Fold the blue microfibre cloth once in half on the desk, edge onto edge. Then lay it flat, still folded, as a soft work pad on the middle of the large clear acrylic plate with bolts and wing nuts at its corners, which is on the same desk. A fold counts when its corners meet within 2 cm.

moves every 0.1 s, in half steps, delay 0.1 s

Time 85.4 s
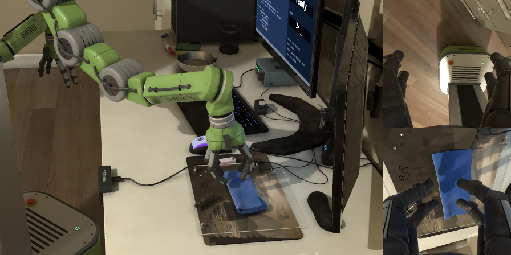C530 R526700539521598500597479509031t518475647i518522647m482522647r482478646e453656584 L371727734500600499581499442126t518574647i518426647m482426647r482574647e322684681

Rt500503499i500497499m500496499r500503499
Rt500511497i500489496m500488495r500511496
Rt500502501i500503501m500503501r500497501
Rt500502500i500496500m500496500r500504500
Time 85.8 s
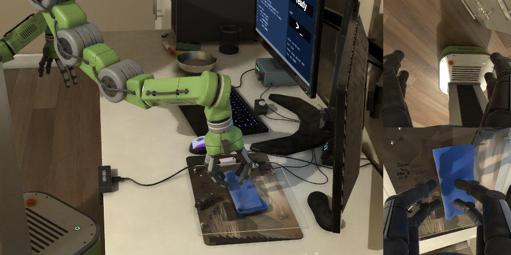C530 R525700539522597501597478509015t518482644i518513644m482513644r482487644e453657584 L371727734500600499581499442126t518574647i518426647m482426647r482574647e322684681

R499508502t500496502i500506503m500507503r500494503
R498516503t500499500i500504501m500504501r500496501
R498522503t500499501m500505501r500495501
R497520501
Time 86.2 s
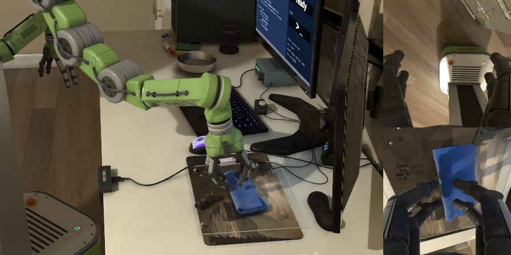C530 R525703539522597501597478508022t518480646i518518646m482518646r482482646e453658585 L371727734500600499581499442126t518574647i518426647m482426647r482574647e322684681

R497518501
R498514499
hold
hold
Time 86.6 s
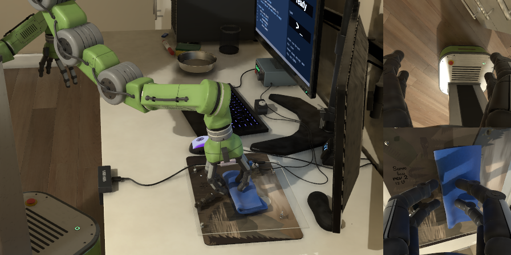C530 R525707539522597501597478509024t518480647i518520646m482520646r482480646e452659585 L371727734500600499581499442126t518574647i518426647m482426647r482574647e322684681

hold
R497502501
R497506501
hold
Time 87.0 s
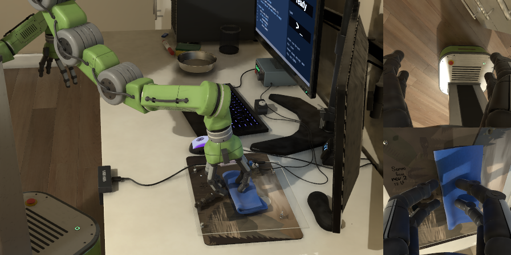C530 R525707539523597501597478509024t518480647i518520646m482520646r482480646e452659585 L371727734500600499581499442126t518574647i518426647m482426647r482574647e322684681

hold
hold
R499500502t500504500i500497500m500497500r500503500
R502500501t500505500i500496500m500495500r500504500
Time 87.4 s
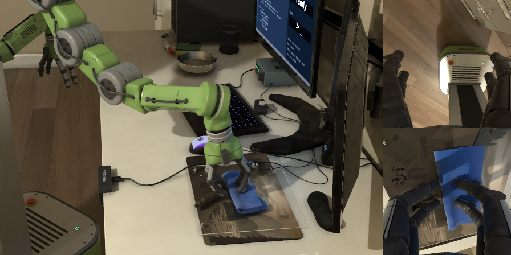C530 R525707539522597501597478508023t518481646i518520646m482519646r482480646e452659585 L371727734500600499581499442126t518574647i518426647m482426647r482574647e322684681

R503498502i500496500r500504500
Rt500505500i500495500m500495500r500504500
R502496501t500505500i500495500m500495500r500504500
R503498502t500505500i500495500m500495500r500504500
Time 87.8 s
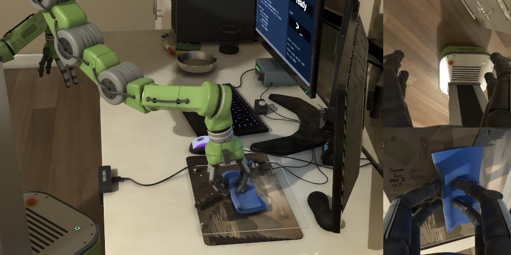C530 R526707539522597501597478508012t518488646i518515647m482514647r482485646e453658585 L371727734500600499581499442126t518574647i518426647m482426647r482574647e322684681

R505498503t500505500i500495500m500495500r500504500
R505498503t500505500i500495500m500495500r500505500
Rt500505500i500495500m500494500
R500500500t500505500i500494500m500494500r500506500
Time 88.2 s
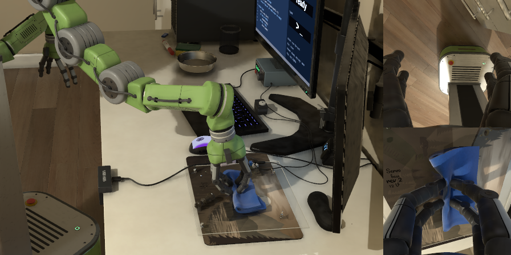C530 R527707540523597500597478509004t518492647i518512647m482510647r482488647e453658585 L371727734500600499581499442126t518574647i518426647m482426647r482574647e322684681

Rt500506499i500493499m500493499r500506499
Rt500502499i500492499m500492499r500507499
Ri500496498m500496498r500508498
Rt500506497i500492496m500492496r500507497
R499502502t500511496i500487495m500487494r500512495
Rt500513495i500483493m500483492r500515493
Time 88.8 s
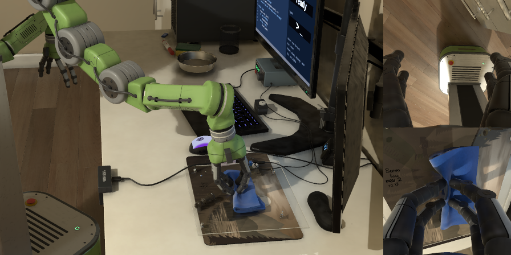C530 R527707540523597500597477509002t518493648i518511648m482509648r482490648e453658585 L371727734500600499581499442126t518574647i518426647m482426647r482574647e322684681

hold
R500494500
R502486501
R504476501
R507466500501500498500
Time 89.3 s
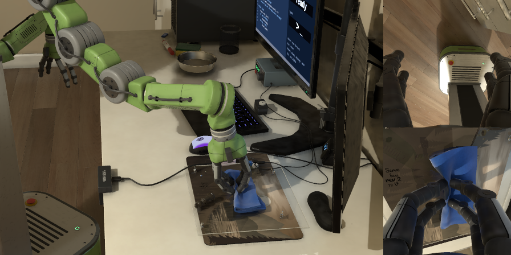C530 R528706540522597501597478508002t518493648i518511648m482509648r482490648e454657585 L371727734500600500581499442126t518574647i518426647m482426647r482574647e322684681

R509462501
R512462503499498497500
R514462505501498496500
R515460503501498496500
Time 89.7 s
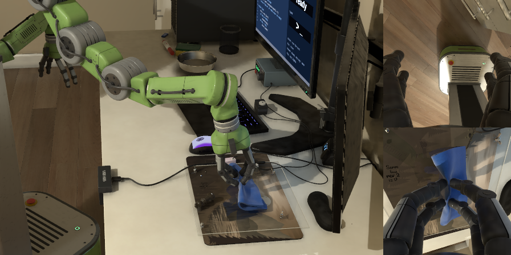C530 R531698540524597501597476509002t518493648i518511648m482509648r482490648e456654584 L371727734500600499581499442126t518574647i518426647m482426647r482574647e322684681

R514460500501496496500
R517460500501496496500
R516460501502496494500
R518460502502496494500
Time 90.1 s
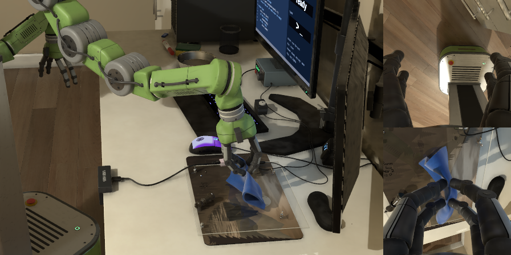C530 R534691540527596502596473511002t518494648i518511648m482509648r482490647e458649583 L371727734500600499581499442126t518574647i518426647m482426647r482574647e322684681

R519466503501496496500
R523472506501498496500
R514484505
R504492501
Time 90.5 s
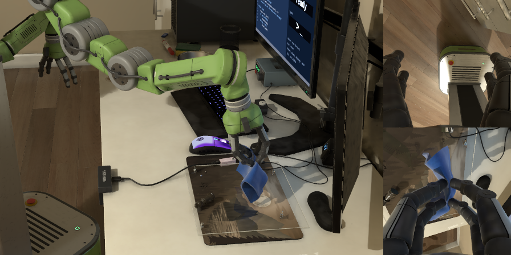C530 R539684541530595503594470513002t518494648i518511648m482509648r482490647e461646582 L371727734500600499581499442126t518574647i518426647m482426647r482574647e322684681

hold
hold
hold
hold
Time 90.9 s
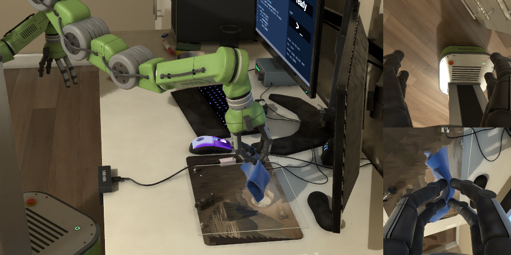C530 R539684541530595503594470513002t518494648i518511648m482509648r482490647e461645582 L371727734500600499581499442126t518574647i518426647m482426647r482574647e322684681

hold
hold
hold
hold
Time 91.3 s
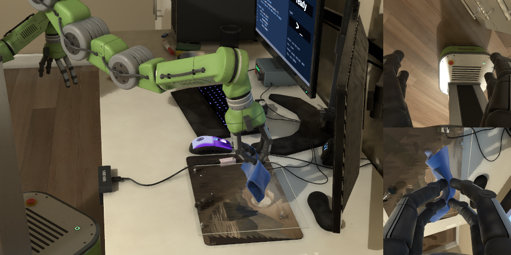C530 R539684541530595503594470513002t518494648i518511648m482509648r482490647e461646582 L371727734500600499581499442126t518574647i518426647m482426647r482574647e322684681

hold
hold
hold
hold
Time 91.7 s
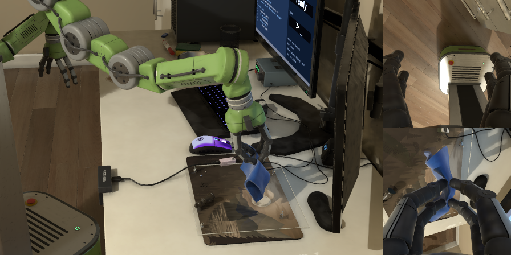C530 R539684541530595503594470513002t518494648i518511648m482509648r482490647e461646582 L371727734500600499581499442126t518574647i518426647m482426647r482574647e322684681

hold
hold
hold
hold
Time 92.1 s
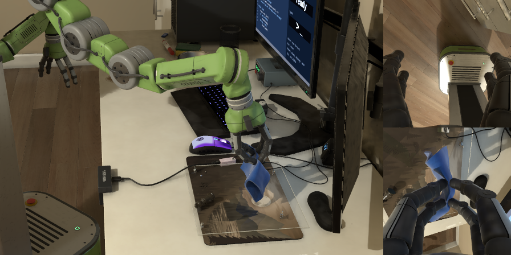C530 R539684541530595503594470513002t518494648i518511648m482509648r482490647e461646582 L371727734500600499581499442126t518574647i518426647m482426647r482574647e322684681

hold
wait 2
R499496502 L499504502
Re500500500 L499510502e500510500
Re501504498 L497518501e500520500
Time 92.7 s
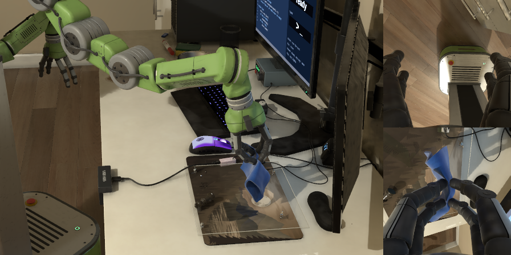C530 R539684541530595503594470513002t518494648i518511648m482509648r482490647e461645582 L371728734500600499581499442126t518574647i518426647m482426647r482574647e322685681

R497498501e502512497 L498524499e500528500
Re505514496 L498530499e500532500
Re505514496 L500534500e500534500
Re505514496 L499538502e500534500
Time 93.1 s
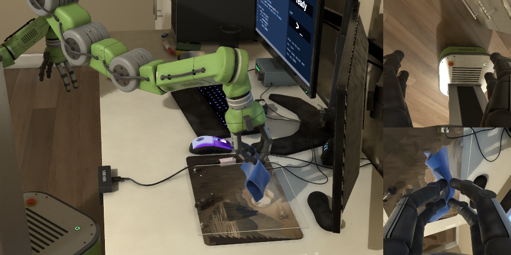C530 R539684541530595503594470513002t518494648i518511648m482509648r482490647e461648581 L371733734500600499581499442126t518574647i518426647m482426647r482574647e322691681

R497496501e505514496 L499542502e498534499
Re505512496 L497538501e498534499
Re505512496 L498534499e498534499
Re505512496 L498532499e500532500
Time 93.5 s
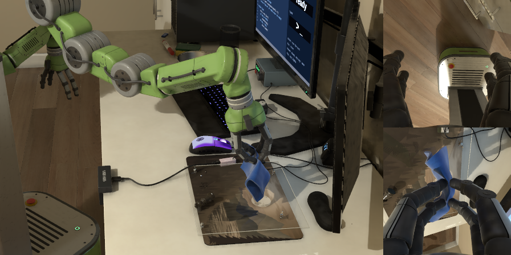C530 R539684541530595503594470513002t518494648i518511648m482509648r482490647e462651581 L371742734500600499581499442126t518574647i518426647m482426647r482574647e322698680

Re505512496 L498530499e501532503
Re505512496 L497530501e501532503
Re505512496 L499530502e501532503
R497500501e505512496 L499528502e501530503
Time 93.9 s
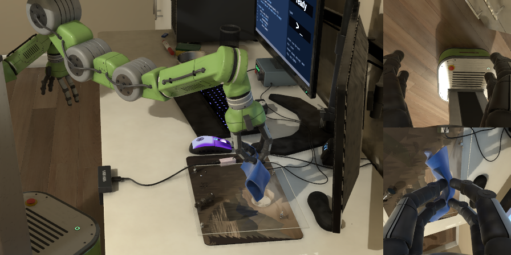C530 R539684541530595503594470513002t518494648i518511648m482509648r482490647e463654580 L371748734500600499581499442126t518574647i518426647m482426647r482574647e322705680

Re504510498 L498522499e501526503
Re504508498 L498514499e501522503
L500508500
L499502502
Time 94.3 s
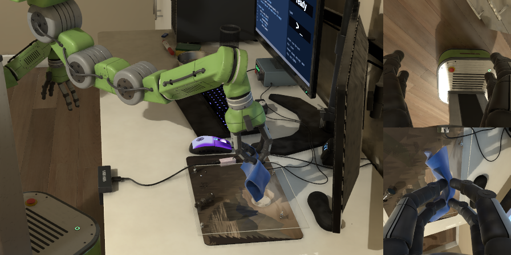C530 R539684541530595503594470513002t518494648i518511648m482509648r482490647e464656579 L371752734500600500581499442126t518574647i518426647m482426647r482574647e322709681

Re502500501 Le500500500
hold
hold
hold
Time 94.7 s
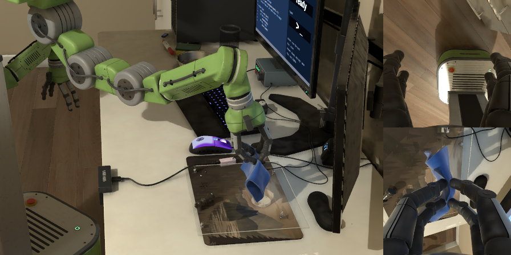C530 R539684541530595503594470513002t518494648i518511648m482509648r482490647e464656579 L371752734500600499581499442126t518574647i518426647m482426647r482574647e322709681

hold
R510498500500500493500
R521498497500500486500
R527498496500500483500
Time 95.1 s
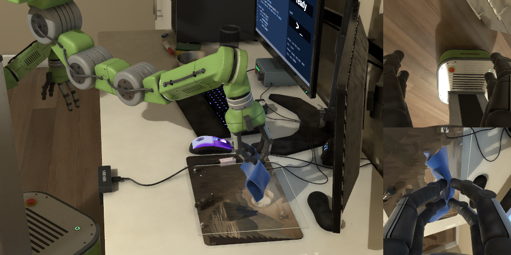C530 R541684541533594503593467513002t518494648i518511648m482509648r482490647e464657579 L371752734500600499581499442126t518574647i518426647m482426647r482574647e322709681

R524496497498500482500
R524496500498500482500
R523496498500500483500
R526498498500500483500
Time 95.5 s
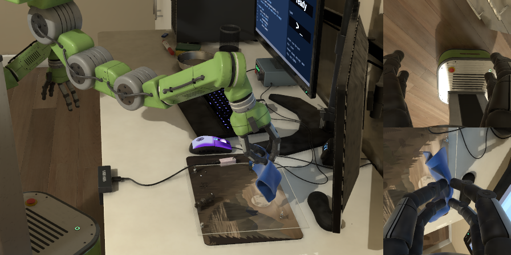C530 R547684541544590503589456513002t518494648i518511648m482509648r482490647e464660579 L371752734500600499581499442126t518574647i518426647m482426647r482574647e322709681

R526498498498500482500
R527500499498500482500
R524500500500498483500
R514498500501498488500
